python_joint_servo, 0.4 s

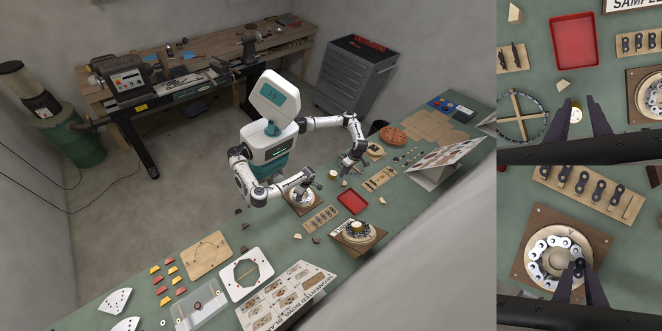R joints 96 13 -94 103 95 -87 74, 374 9 926, 0 0 -100, 28 -96 0, 20. L joints 101 63 -86 107 99 -102 46, 422 314 1007, 0 0 -100, 1 -100 0, 32. Torso joints 344. Base. Camera 757 -598 2095, -52 32 -79, 54 84 -1
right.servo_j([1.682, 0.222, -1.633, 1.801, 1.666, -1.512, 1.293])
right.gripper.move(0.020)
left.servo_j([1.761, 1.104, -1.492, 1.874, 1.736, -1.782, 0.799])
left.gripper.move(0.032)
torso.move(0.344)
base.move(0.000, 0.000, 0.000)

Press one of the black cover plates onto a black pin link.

right.servo_j([1.685, 0.222, -1.628, 1.802, 1.672, -1.517, 1.294])
right.gripper.move(0.000)
left.servo_j([1.762, 1.104, -1.492, 1.873, 1.737, -1.783, 0.799])
